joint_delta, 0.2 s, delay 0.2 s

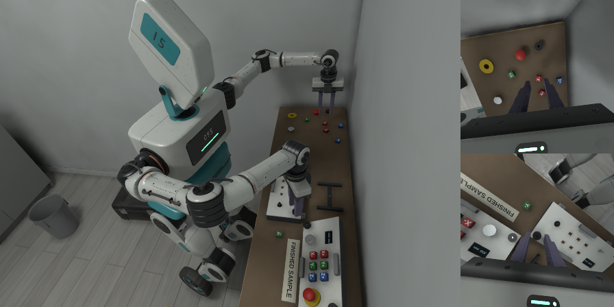R joints 104 8 -104 86 -75 80 -149, 444 19 72, 0 0 -100, -70 71 0, 36. L joints 86 91 -81 88 -90 95 -76, 359 590 76, 0 -1 -100, 95 31 0, 36. Torso joints 245. Base. Camera 664 -516 868, -48 57 -67, 84 53 -16

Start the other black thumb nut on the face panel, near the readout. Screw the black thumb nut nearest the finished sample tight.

R500500500500500500500500 L467479502306489465326500 B500500500
